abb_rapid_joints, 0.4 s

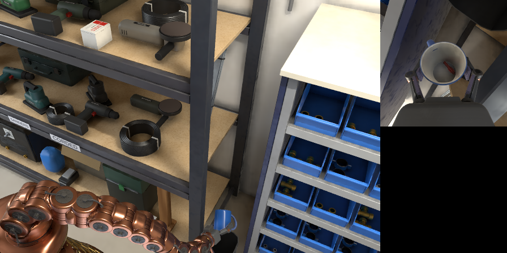R joints 70 34 -1 11 -73 -19 -1, 554 -593 489, 94 -15 -32, -4 85 -52, 77. Torso joints 421. Camera -326 -869 1919, 66 34 -67, 47 -88 1
MoveAbsJ [69.8,34.1,-1.3,11.3,-72.6,-19.0,-1.1], vmax, fine, tool0;
g_MoveTo 76.7;
Set_torso [420.6];

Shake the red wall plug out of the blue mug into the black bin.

MoveAbsJ [69.7,33.5,-1.3,12.0,-72.2,-19.2,9.6], vmax, fine, tool0;
g_MoveTo 67.6;
